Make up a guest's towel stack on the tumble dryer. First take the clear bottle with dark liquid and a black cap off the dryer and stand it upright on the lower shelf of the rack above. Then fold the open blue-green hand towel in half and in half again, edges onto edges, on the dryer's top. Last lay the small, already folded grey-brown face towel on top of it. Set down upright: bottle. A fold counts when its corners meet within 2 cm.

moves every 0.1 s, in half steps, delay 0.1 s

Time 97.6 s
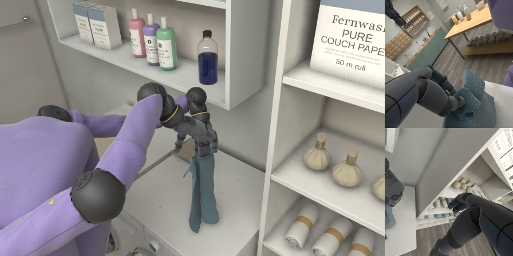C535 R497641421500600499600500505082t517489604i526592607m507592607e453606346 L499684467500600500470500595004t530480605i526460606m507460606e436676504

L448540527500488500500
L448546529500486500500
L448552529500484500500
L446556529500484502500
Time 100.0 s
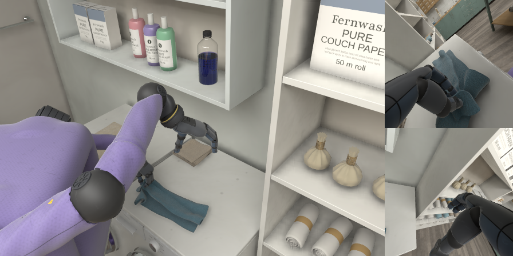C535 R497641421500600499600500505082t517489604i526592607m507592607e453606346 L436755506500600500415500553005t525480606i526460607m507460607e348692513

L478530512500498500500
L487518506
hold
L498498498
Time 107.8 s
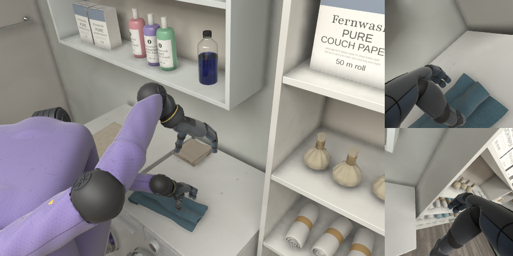C535 R497641421500600499600500505082t517489604i526592607m507592607e453606347 L483749470502600504440505420069t517502605i526417606m507417606e397717479

L508500487
hold
hold
hold
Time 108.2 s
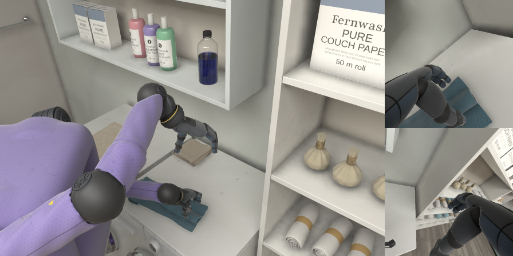C535 R497641421500600499600500505082t517489604i526592607m507592607e453606347 L487750465503600506447507415069t517502605i526417606m507417606e402716473

hold
hold
L498498500
hold
hold
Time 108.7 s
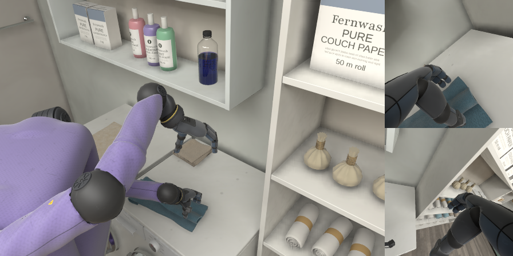C535 R497641421500600499600500505082t517489604i526592607m507592607e453606346 L487750466503600506447507416069t517502605i526417606m507417606e402716473

L500524500e507492521
L500550502e508492525
L501548504
L500536500
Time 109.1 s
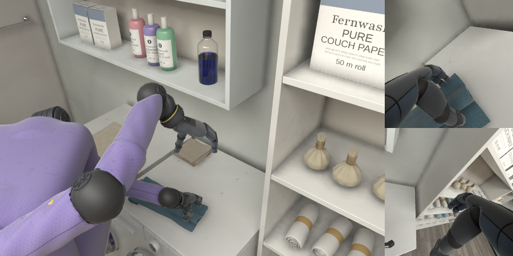C535 R497641421500600499600500505082t517489604i526592607m507592607e453606346 L487757466503600506447507416069t517502605i526417606m507417606e403716476

L498528498
L498524498
L498514498
hold
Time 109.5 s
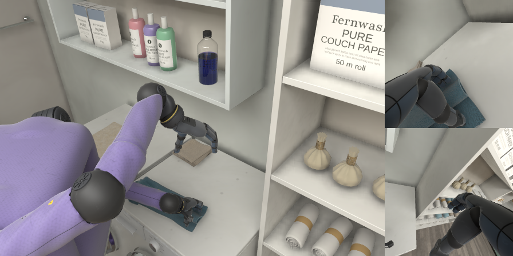C535 R496641421500600499600500505082t517489604i526592607m507592607e453606347 L487763466503600506447507416069t516502605i526417606m507417606e403716475

hold
L498504500t501505500i500495500m500495500
L501504504500500500500t501515496i500485498m500485498
L501504506t502517495i500483497m500483497
L499504506t502516494i500484497m500484497
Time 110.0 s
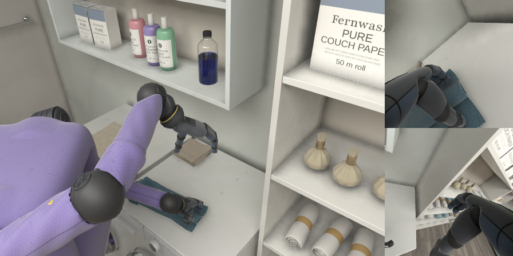C535 R497641421500600499600500505082t517489604i526592607m507592607e453606347 L488763467504600506447507416076t516505605i526413606m507413606e403716475

L501502504t502512495i500490497m500490497
L501500504t501508496
L501498506t500502499i500504501m500503501
L501498508t499488504i500517504m500512503
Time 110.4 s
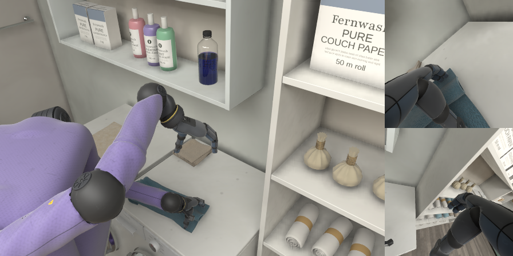C535 R497641421500600499600500505082t517489604i526592607m507592607e453606347 L488764468503600506447506416083t518521600i526398603m507398603e404716476

Lt500474507i500527504m500518504
L500498500t500468507i500530503m500518503
L498500498t501474504i500525502m500513503
Lt500485502i500515501m500506501
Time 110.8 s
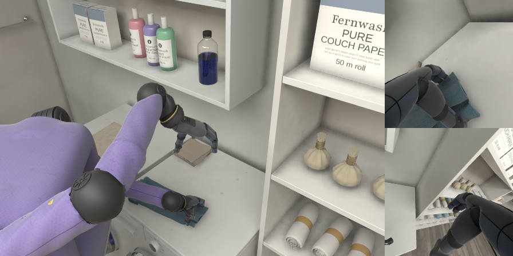C535 R496641421500600499600500505082t517489604i526592607m507592607e453606347 L489763469504600506447507416072t517503605i526416607m507416607e404715476

Lt500497502i500506500
Lt499505501i500502499m500498499
Lt500502499i500507498m500504498
Lt500504499i500505499m500503499
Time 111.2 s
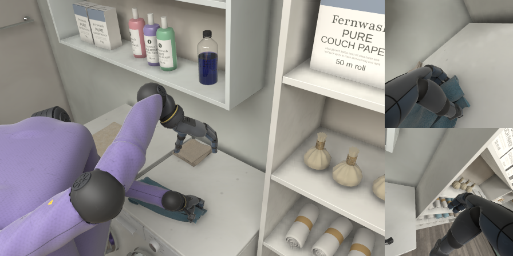C535 R497641421500600499600500505082t517489604i526592607m507592607e453606347 L489763469504600506447507416050t517491608i526425608m507425608e404715476

Lt500505498i500503499m500501499
Lm500501500
L493500497t500505499m500499500
L493482497t500503499i500502500m500501500
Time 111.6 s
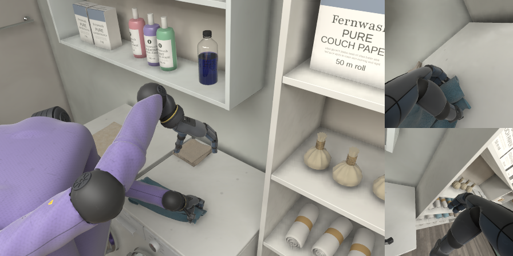C535 R497641421500600499600500505082t517489604i526592607m507592607e453606347 L489763469504600506447507416050t517494607i526427606m507427606e404715476

L496464499
L498452498
L498450498t500499499i500497500m500497500
L498452498t500510500i500484500m500484500e510494511
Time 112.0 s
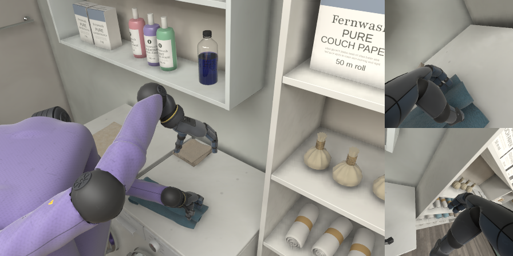C535 R497641421500600499600500505082t517489604i526592607m507592607e453606347 L489757469503600506447507416052t517496606i526429606m507429606e404715477

L500458498t500518497i500476499m500478499
L498476500i500480498m500480498
hold
L498498498
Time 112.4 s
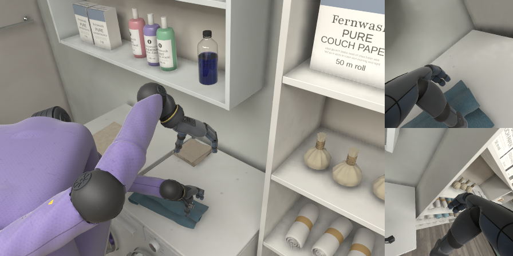C535 R497641421500600499600500505082t517489604i526592607m507592607e453606346 L489749469503600506447507416083t517510604i526409606m507409606e405714479

Lt500502499
hold
Lt500499500i500501501m500501501
L505504493t500489503i500511502m500511502
L514514488
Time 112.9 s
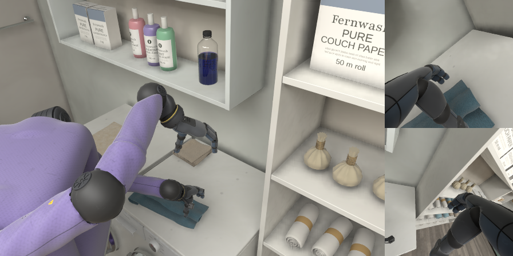C535 R497641421500600499600500505082t517489604i526592607m507592607e453606346 L489749469503600506447507416083t517514602i526405605m507405605e405714479

L518520485i500510501m500510501
L518520485i500506500m500506500
L511514490i500505500m500505500
L503502495t500495500i500505500m500505500
